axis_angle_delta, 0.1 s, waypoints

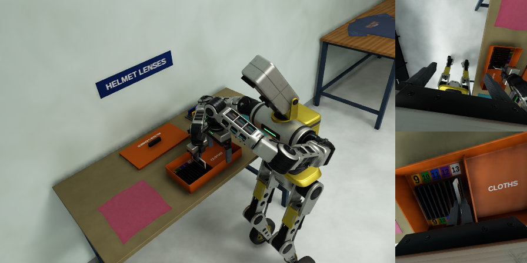R 330 -311 83, 1 -11 -99, -99 -15 0, 5. L 403 22 400, 0 0 -100, 0 -100 0, 110. Base. Camera 894 805 1215, -37 -71 -61, -84 53 -11

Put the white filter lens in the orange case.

right position: 0.0 0.0 -0.3; rotation: 0.31 -0.31 -0.90 0.5; gripper: 0.0
left position: 0.0 0.0 0.0
base: 0.1 0.0 0.0
